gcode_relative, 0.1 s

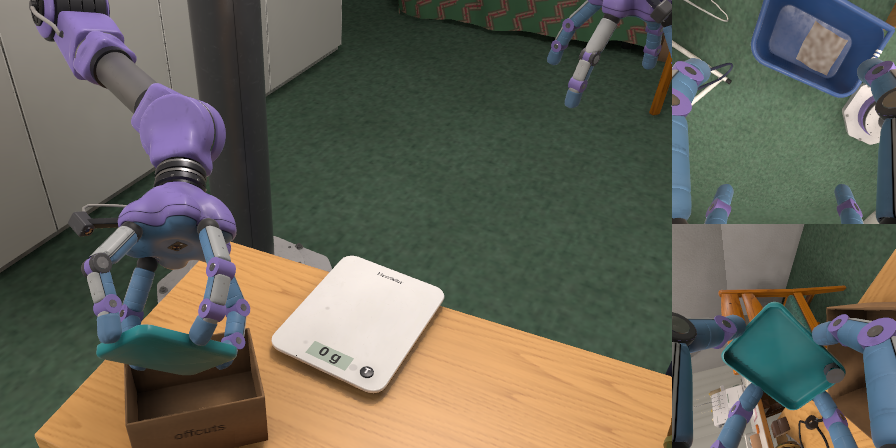R 728 -533 162, 74 -54 -41, 19 74 -64, 114, tips 0 -67 178, 55 0 178, 0 67 178, -50 0 178. L 736 258 232, 0 0 -100, 0 -100 0, 195, tips 0 110 179, 110 0 179, 0 -110 179, -110 0 179. Camera 1199 -715 679, -60 52 -60, 64 76 1

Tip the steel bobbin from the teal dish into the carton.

T1 G91 G1 X-1.4 Y1.2 Z1.5 A-1.3 B-1.5 C0.0 S99.7
